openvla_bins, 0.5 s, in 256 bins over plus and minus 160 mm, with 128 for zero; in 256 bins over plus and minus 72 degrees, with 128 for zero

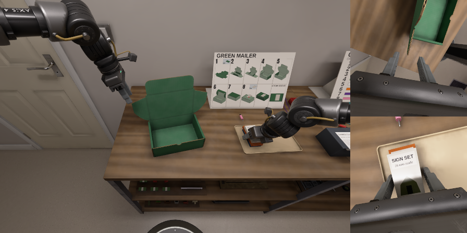R 371 98 720, -3 33 94, 100 -7 6, 66. L -187 -80 603, 25 65 72, 22 68 -70, 43. Base. Head 0 49. Camera 626, 0 -66 -75

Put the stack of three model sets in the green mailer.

128 128 128 128 128 128 29 128 128 128 128 128 128 101 128 128 128 128 128
